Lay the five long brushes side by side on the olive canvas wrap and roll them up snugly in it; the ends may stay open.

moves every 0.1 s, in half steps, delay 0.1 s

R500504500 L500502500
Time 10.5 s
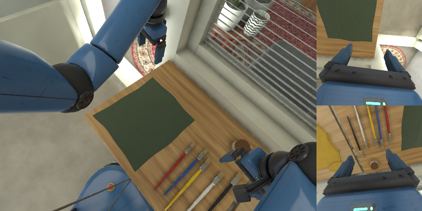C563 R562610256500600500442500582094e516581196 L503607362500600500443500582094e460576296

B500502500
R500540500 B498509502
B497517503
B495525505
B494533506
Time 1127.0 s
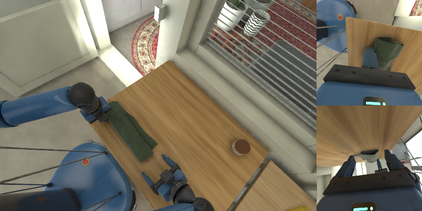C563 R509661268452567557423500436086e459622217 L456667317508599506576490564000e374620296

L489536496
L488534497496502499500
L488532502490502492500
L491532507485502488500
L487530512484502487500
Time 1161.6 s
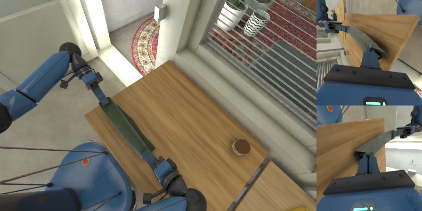C563 R500653278447554565466416542007e456622216 L459653329554554435466584542002e389622297

R501536498
R500538500 L500538500
hold
hold
hold
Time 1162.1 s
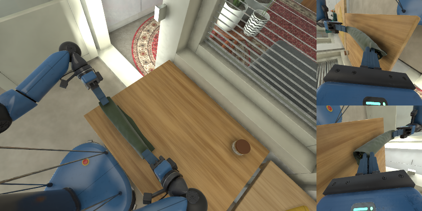C563 R500652278447554565466416542007e456622216 L459652329554554435466584542002e389622297

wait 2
R499544497 L500544500
R497548497 L498548499
R495550496 L498550499
R495550496 L498550499
R497550497 L498550499
R497552497 L498550499
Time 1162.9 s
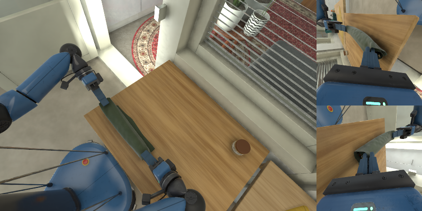C563 R499655277447554565466416542007e455622216 L459654329554554435466584542002e389622297

R497552497 L498552499
R497548497 L499552497
R495548496 L497548497
R493550495 L497546497
R493550495 L497546497
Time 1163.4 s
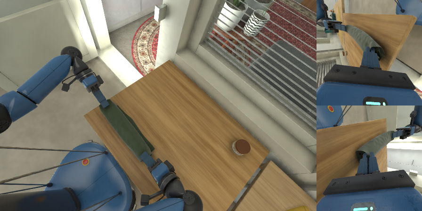C563 R498657276447554565466416542007e454622215 L459657328554554435466584542002e389622296

R494550493 L497548497
R494550493 L497548497
R495550496 L497546497
R495550496 L497546497
R495548496500500500503 L497546497
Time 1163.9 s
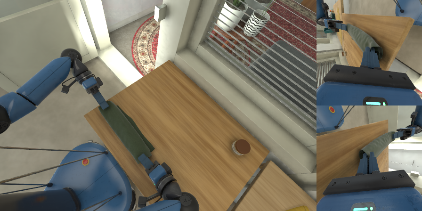C563 R497660275447554565466416542007e453622215 L458659327554554435466584542002e388622295

R496544499 L498544499
R497540501500500500513
R497536503
R499536504500500500505
hold
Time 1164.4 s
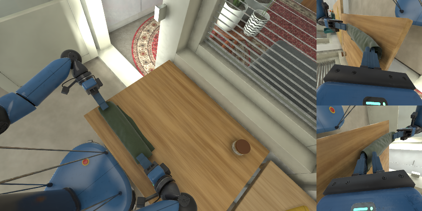C563 R496661275447554565466416542020e452622215 L457660327554554435466584542002e388622295

R504542500
R506542496
R506542496
R509540495
R511540494500500500505
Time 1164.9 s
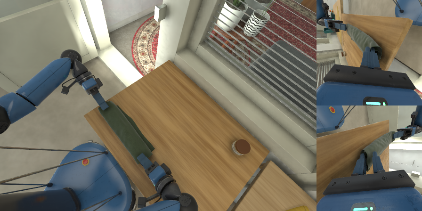C563 R497662274447554565466416542022e453622215 L458660327554554435466584542002e388622295

R512538492
R512538492
R512538492
R511538494500500500497
R508540497
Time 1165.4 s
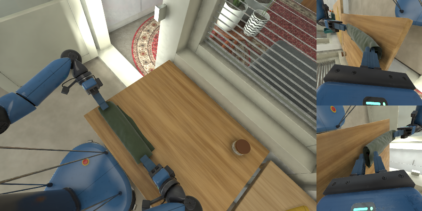C563 R500661272447554565466416542027e455622216 L457660327554554435466584542002e388622295

R503540499
hold
hold
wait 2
R497540501
R494542504
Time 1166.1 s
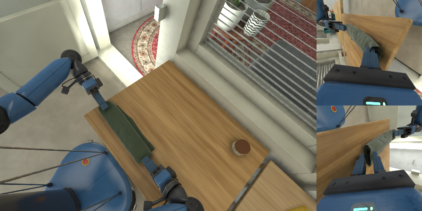C563 R501661272447554565466416542024e456622216 L457660327554554435466584542002e388622295

R493544506
R493544508
R493542508
R493542508
R495542507
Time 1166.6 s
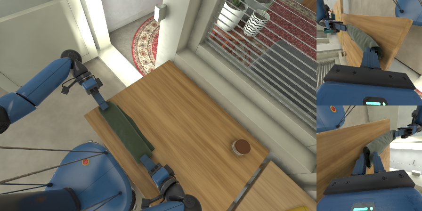C563 R499662274447554565466416542024e455622216 L457660327554554435466584542002e388622295

R495540507
R495540507
R493540508
R493540508
R495538507
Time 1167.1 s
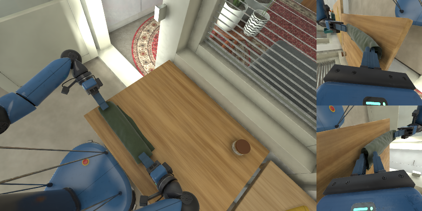C563 R498663276447554565466416542024e454622215 L457660327554554435466584542002e388622295

R496538505
R496540505
R495540507
R496540505
R496540505
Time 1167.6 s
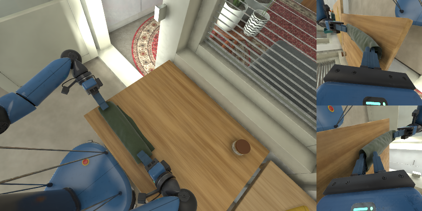C563 R496662277447554565466416542024e454622215 L457660327554554435466584542002e388622295

R496540505
R496538505
R497540503
R497540501
hold
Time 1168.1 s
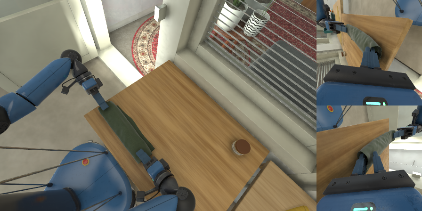C563 R495662278447554565466416542024e453622215 L457660327554554435466584542002e388622295

hold
hold
R498538499
R498536499
R499534497
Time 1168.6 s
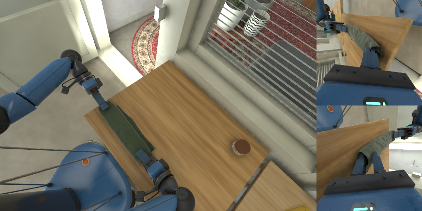C563 R495662278447554565466416542024e453622214 L457660327554554435466584542002e388622295

R497534497
R496534499
R498534499
R498534499
R497536501
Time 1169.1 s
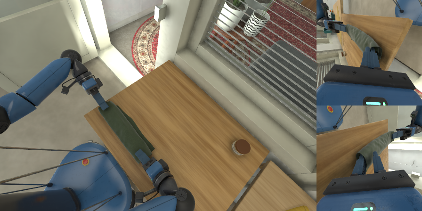C563 R495661278447554565466416542024e452622214 L457660327554554435466584542002e388622295

hold
R500538500
hold
hold
R497538501
R497538503
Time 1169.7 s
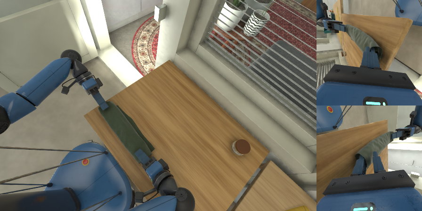C563 R494660278447554565466416542024e452622214 L457660327554554435466584542002e388622295

R497538503
R497538503500500500494
R498540499
R501542496500500500488
hold
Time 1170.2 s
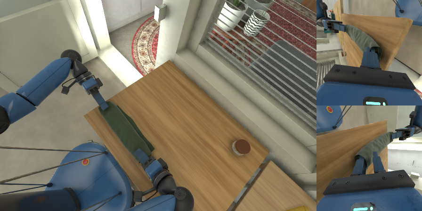C563 R494660278447554565466416542024e451622214 L457660327554554435466584542002e388622295

R503542499500500500489
R503542497
R503542497
R501542496
R501542496
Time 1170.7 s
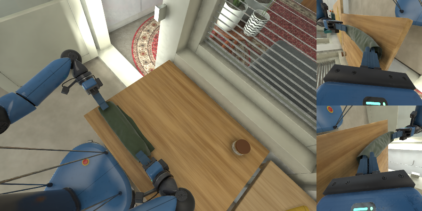C563 R495661278447554565466416542007e452622214 L457660327554554435466584542002e388622295

R501542498
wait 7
R500540500500500500497
hold
hold
hold
hold
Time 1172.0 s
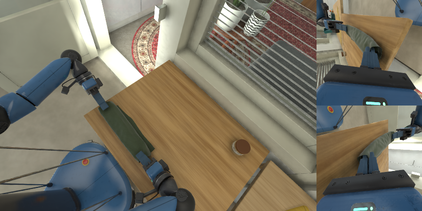C563 R495661278447554565466416542006e452622214 L457660327554554435466584542002e388622295

hold
R501536498
R503536497500500500504
R505536498
R505536498
R503536497
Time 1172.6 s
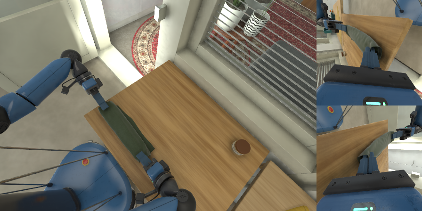C563 R495660277447554565466416542006e452622214 L457660327554554435466584542002e388622295

R503536497
R503536497
hold
hold
hold
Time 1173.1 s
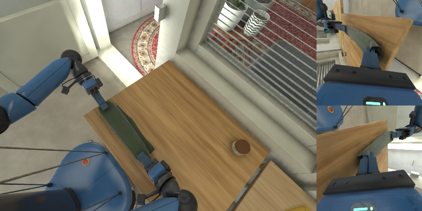C563 R496660277447554565466416542006e453622215 L458660327554554435466584542002e388622295

hold
hold
hold
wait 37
R504536501 L499536502
R505534504 L501532503
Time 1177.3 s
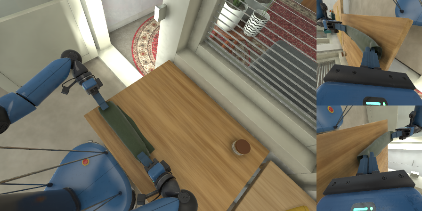C563 R496660277447554565466416542006e453622215 L458660327554554435466584542002e388622295

R505532504 L503530503
R506532502 L503530503
R506532502 L502530505
R505532504 L502530505
R505532504 L502530505
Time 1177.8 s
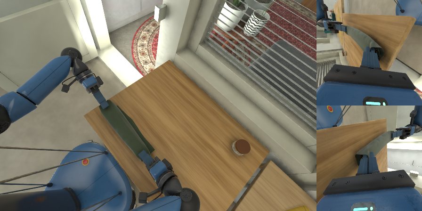C563 R497658278447554565466416542006e454622215 L458658328553554435466584542002e388622296

R505532504 L500532504
R504532501 L501532503
R504532501 L503532503
R504534501 L503532503
R504534501 L503532503
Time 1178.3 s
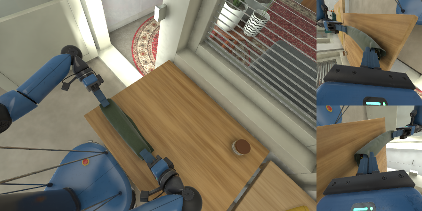C563 R498656279447554565466416542006e455622215 L459656329553554435466584542002e389622297

R506532502 L503532503
R505532504 L501532503
hold
L499538502
R501538498
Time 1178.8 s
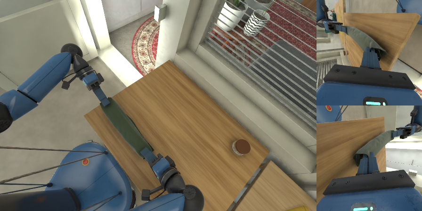C563 R499655280447554565466416542006e456622216 L460654329554554435466584542002e389622297

hold
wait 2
R500536500 L500536500
R500534500 L499534502
R501534498 L499532502
R503532499 L501532503
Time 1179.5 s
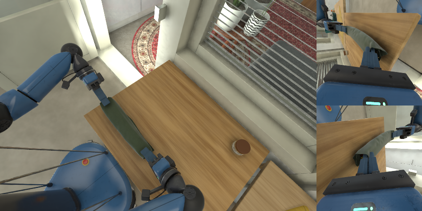C563 R499654280447554565466416542006e456622216 L460654329554554435466584542002e389622297

R503532499 L499534502
R503532499 L499534502
R501532498 L500532500
R501532498 L500532500
R501532498 L499532502
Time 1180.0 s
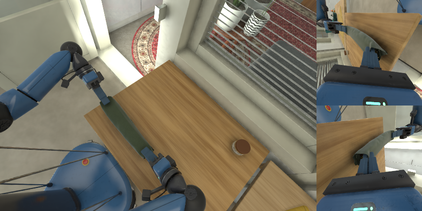C563 R499652280447554565466416542006e456622216 L460652329554554435466584542002e389622297

R501532498 L499532502
R501532498 L501532503
R501532498 L501534503
R500532500 L499532502
R500534500 L499532502
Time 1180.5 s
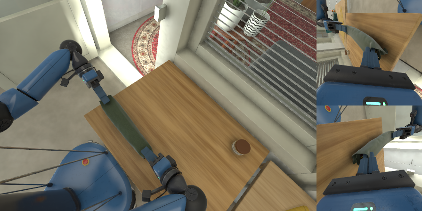C563 R499650280447554565466416542006e456622216 L460650330554554435466584542002e389622298

R500536500
hold
hold
hold
R501540498 L498540499
hold
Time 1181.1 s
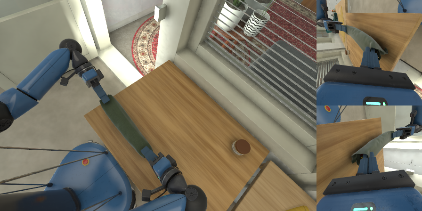C563 R499650280447554565466416542006e456622216 L460649330554554435466584542002e389622298

R499542497 L496540499
R499544497 L496542499
R497544497 L494542498
R495544496 L493544495
R496544494 L493544495
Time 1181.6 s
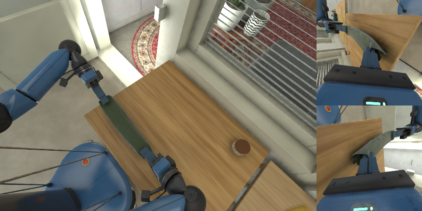C563 R499651279447554565466416542006e455622215 L460650329554554435466584542002e389622297

R494544493 L493546495
R492546493 L491546494
R491546490 L490546494
R491548490 L490546494
R493548491 L490546494
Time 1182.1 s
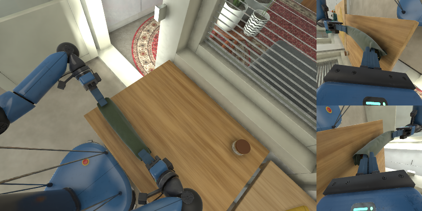C563 R497652277447554565466416542006e453622215 L457652327554554435466584542002e388622295

R493546491 L490546494
R491546490 L490546492
R490546492 L492548493
R491546494 L491548494
R495544496 L493546495
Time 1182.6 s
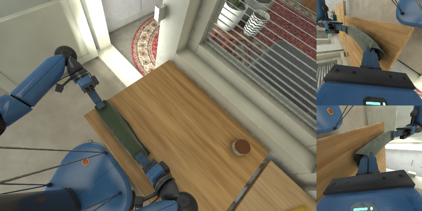C563 R494654275447554565466416542006e450621214 L455654325554554435466584542002e387621292

R496544494 L495544496
R498544495 L494542498
R497544497 L496542499
L496542499
R498540499 L496542499
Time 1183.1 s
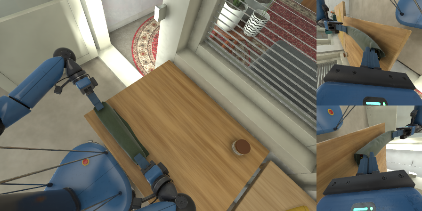C563 R493656275447554565466416542006e449621214 L454655324554554435466584542002e386621291

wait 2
L500540500
hold
L500540500499500502500
R501540498499502502500 L499538502499498504500
R503540499497502503500 L501538503497498503500
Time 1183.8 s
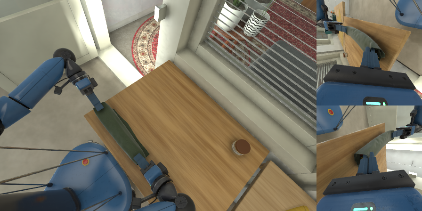C563 R493656275447554565466416542006e449621214 L454656324553554435465584541002e386621291

R504540501496504505500 L503538503496496505500
R504540501496504505500 L503540503496496505500
R506540502496504505500 L504540506496496505500
R506542502497504503500 L504542506496496505500
R507542505496504505500 L506542507498496506500
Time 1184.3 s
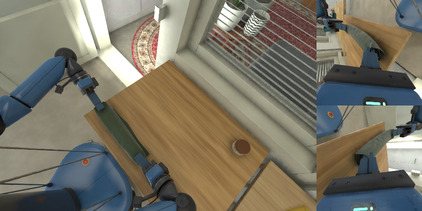C563 R494656275446554565471416546006e450621214 L455656325553554435460584537002e386621292

R509542506496504505500 L508542507498494506500
R510542506496504505500 L510544508496494505500
R510544506496506505500 L509544510496496505500
R512544509496506505500 L509542510496496505500
R512544509497504503500 L509544510496496505500
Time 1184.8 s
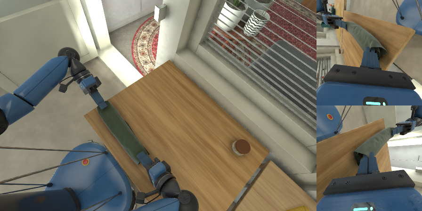C563 R496657277446553565477416550006e452622214 L457657327553554435455583533002e388622294

R512544507497504503500 L509544510496496505500
R512544507496504505500 L509544510496496505500
R512542507496504505500 L507544509496494505500
R510542506496506505500 L507542509498494506500
R509542506496506505500 L505540509498496506500
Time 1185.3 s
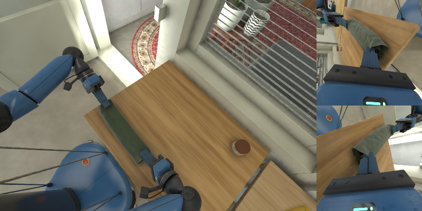C563 R499658279446553565482417553006e456622216 L460658329553554435450582527002e389622297

R507542505494504504500 L504540506496496505500
R507540503494504504500 L502542505496496505500
R507540503496504505500 L502542505496496505500
R506540502497504503500 L502540505496496505500
R504540500497506503500 L501540503498496506500
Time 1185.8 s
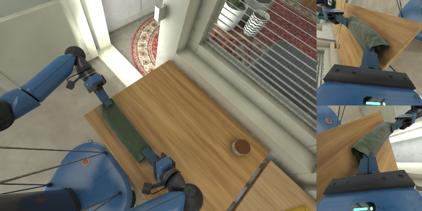C563 R500659281446553565489419557006e458622216 L461659330553554435446581522002e390622299

L499538502499496504500
L499538502
hold
hold
R503542499501498498500 L499540502503502499500
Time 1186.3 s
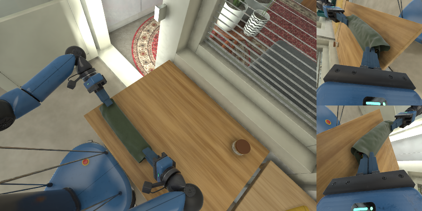C563 R500659281447553566491419559006e458622216 L461659330553554435443580520002e390622299

R503542499504496495500 L500540500506504496500
R502542501505496493500 L500542500507504494500
R500544500505496493514 L500542500505504493514
R499540502505494493504 L502538501504506495507
R500536504505494493514 L503534499504506495514
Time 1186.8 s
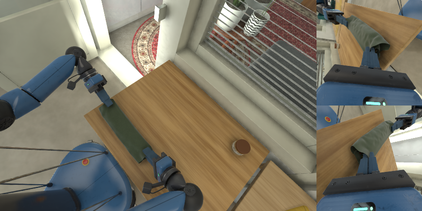C563 R500660281447553566486418556006e458622216 L462659330554554435448582524002e390622299

R500534506505496493500 L503534497505504493500
R499534504505496493500 L503534497507504494509
R501536498505496493508 L500536500507504494500
R503540493504494495511 L497538503504506495503
R506542491504494495500 L494540504504506495500
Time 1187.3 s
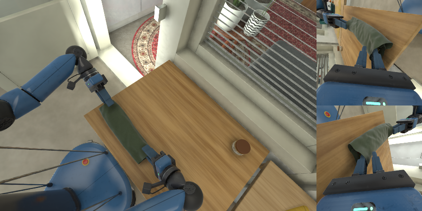C563 R501659282447554566479417551022e458622216 L462658330553555435453583531019e390622299

R507542492505496493500 L493540506505504493500
R507542488505496493500 L491542505505504493500
R504542484504494495500 L488542504504506495500
R505542483504494495500 L487540506504506495500
R507544483505496493500 L487540506505504493505
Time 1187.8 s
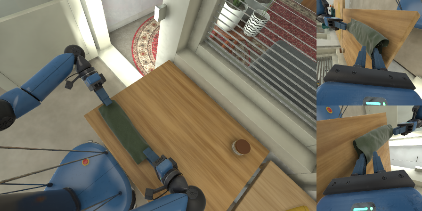C563 R502659279447554565472416546024e459622217 L460658331553554435460584537022e390622299

R506544485504496495500 L488544504504504495500
R503544486503496497500 L488546504503504497500
R503544486503498497500 L490546505503502497500
R501544486 L490544503503502497500
R501542492501498498500 L494542500501502498497
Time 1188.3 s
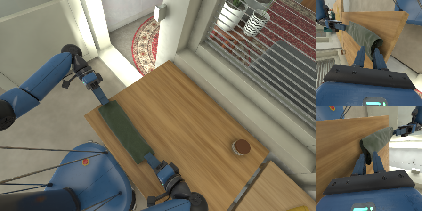C563 R504660275447553566466415542024e459622217 L457659333553554435465584541027e390622299

R501540498
hold
hold
hold
L500540500
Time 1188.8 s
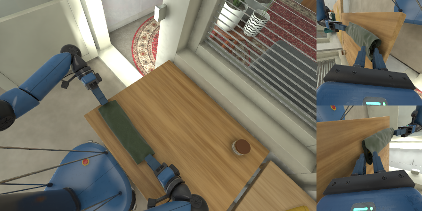C563 R504661273446554565465416541024e459622217 L456659333553554435466584542024e390622299

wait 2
R496542500504496495500 L501542498504504495500
R490542498508492490500 L500544494508508490500
R488542497509490488500 L501546492511510489500
R490542498509490488500 L502546490511510489500
R489542500511490489500 L502544490509510488500
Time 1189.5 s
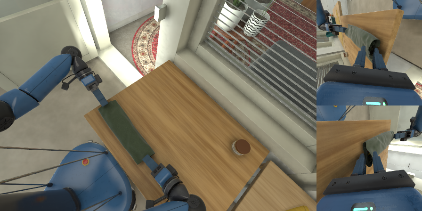C563 R502661273446554565457416534024e458622216 L457660332553554435474583549024e390622298

R489544500511490489500 L501544492509510488500
R490542503508492490500 L500544494508508490500
R492540503505494493500 L501544496506506491500
R494540504505496493500 L501542496505504493500
R494542504505496493500 L502540494504504495500
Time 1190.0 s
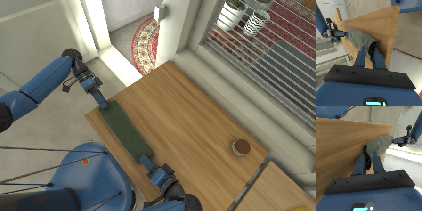C563 R499662274446554565448418524024e456622216 L457662330553554435486582556024e389622297

R494542504 L505540493
R493540506 L505540493
R493540506 L504540495
R493540506 L504540495
R495538507 L504540495
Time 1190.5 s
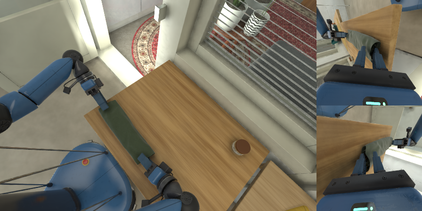C563 R498663275447554565446419522024e454622215 L458662328553554435488581557024e389622297

R496538505 L504540495
R497540503
L501538498
hold
hold
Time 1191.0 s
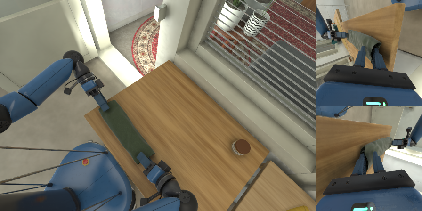C563 R497662276446554565446419522024e454622215 L459662327553554435488581557024e389622296

R497536497 L499538497503502499500
R495534496 L497536497503502497500
R493534495 L495534496503502497500
R493534495 L496534494501502496500
R494536498 L500536496
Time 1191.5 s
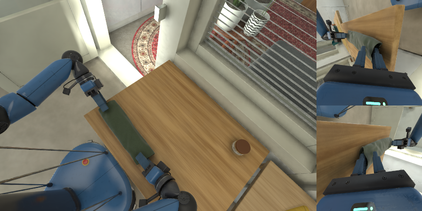C563 R496661275447554565446419522024e452622215 L458661326553555435490580559024e388622295

R493536502 L501538496
R494538504 L503538497
R494538504
R494536504 L501538496
R494536504 L501536496
